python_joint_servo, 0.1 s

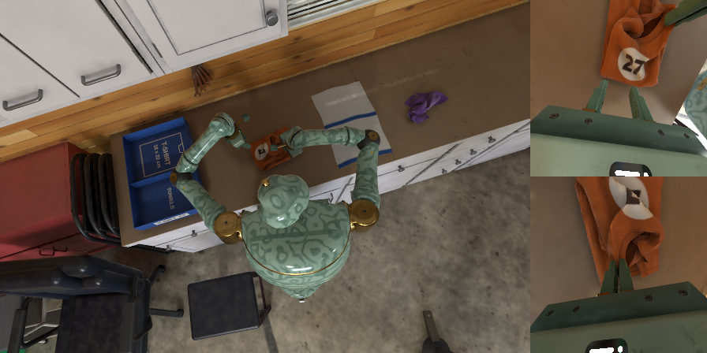R joints 95 21 -76 115 109 -110 10, 461 2 74, 26 23 -94, 85 41 34, 5. L joints 89 46 -55 109 139 -125 37, 488 177 128, 7 -29 -95, -94 -34 4, 39. Torso joints 251. Base. Camera -69 7 1246, 32 8 -94, -7 -99 -11
right.servo_j([1.662, 0.369, -1.320, 2.005, 1.910, -1.916, 0.169])
right.gripper.move(0.005)
left.servo_j([1.556, 0.796, -0.960, 1.910, 2.426, -2.184, 0.642])
left.gripper.move(0.039)
torso.move(0.251)
base.move(0.000, 0.000, 0.000)

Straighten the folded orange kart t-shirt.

right.servo_j([1.609, 0.451, -1.302, 2.143, 1.780, -1.865, 0.250])
right.gripper.move(0.007)
